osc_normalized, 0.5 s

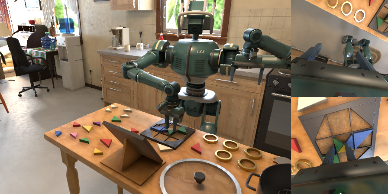R 440 19 42, 0 0 -100, -17 -98 0, 32. L 255 318 282, 0 0 -100, 0 -100 0, 110. Base. Camera 1368 364 590, -82 -44 -36, -46 89 -1

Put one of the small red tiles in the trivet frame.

[-0.001, -0.001, 0.028, 0.000, 0.000, 0.000, 0.41, 0.000, 0.000, 0.000, 0.000, 0.000, 0.000, -1.00, 0.000, 0.000, 0.000]
